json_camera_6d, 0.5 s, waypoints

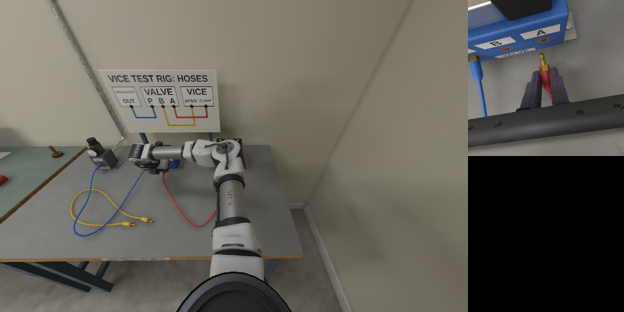R -355 70 795, -1 35 94, 100 -1 1, 14. Base. Head 0 40. Camera 623, 0 -76 -64
{"arm": {"position": [-0.355, 0.070, 0.795], "rotation": [-0.015, -0.936, 0.351, 1.000, -0.012, 0.012], "gripper": 0.014}, "base": [0.000, 0.000, 0.000], "head": [-0.001, 0.700]}

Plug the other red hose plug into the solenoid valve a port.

{"arm": {"position": [-0.347, 0.058, 0.810], "rotation": [-0.007, -0.939, 0.343, 1.000, -0.006, 0.004], "gripper": 0.000}, "base": [0.000, 0.000, 0.000], "head": [-0.002, 0.700]}
